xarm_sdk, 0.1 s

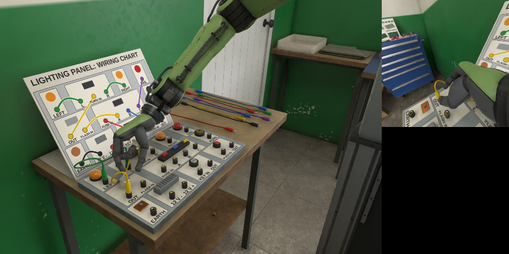R 348 -514 906, 45 49 -75, 74 -67 1, 11, tips 15 29 124, 15 66 126, 7 44 74, -10 40 66. Camera 708 -21 1332, -68 -57 -47, -64 77 1
arm.set_servo_cartesian([348.5, -513.7, 906.0, 179.6, -41.6, 48.3])
arm.set_gripper_position(98)
arm.move_thumb(15.1, 28.6, 123.8)
arm.move_index(15.2, 65.6, 125.6)
arm.move_middle(6.7, 43.7, 73.6)
arm.move_ring(-10.4, 40.4, 65.7)

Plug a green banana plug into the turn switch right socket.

arm.set_servo_cartesian([341.7, -511.3, 927.7, 179.1, -41.1, 57.1])
arm.set_gripper_position(99)
arm.move_thumb(15.2, 28.4, 123.9)
arm.move_index(14.8, 65.9, 125.4)
arm.move_middle(6.6, 43.6, 73.7)
arm.move_ring(-10.4, 40.4, 65.8)
